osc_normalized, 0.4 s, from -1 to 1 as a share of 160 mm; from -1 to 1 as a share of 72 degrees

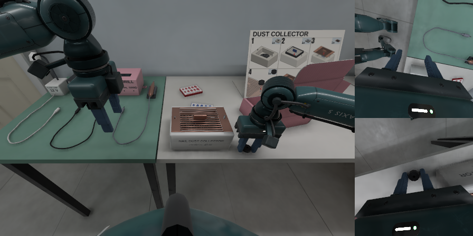R 393 -227 15, 0 0 -100, 4 100 0, 33. L 378 161 161, 0 0 -100, 100 1 0, 60. Base. Head 0 42. Camera 113 0 399, 74 0 -67, 0 -100 0

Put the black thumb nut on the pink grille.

[0.000, 0.000, 0.000, 0.000, 0.000, 0.000, 1.00, 0.000, 0.000, 0.000, 0.000, 0.000, 0.000, -0.09, 0.000, 0.000, 0.000, 0.000, 0.000]
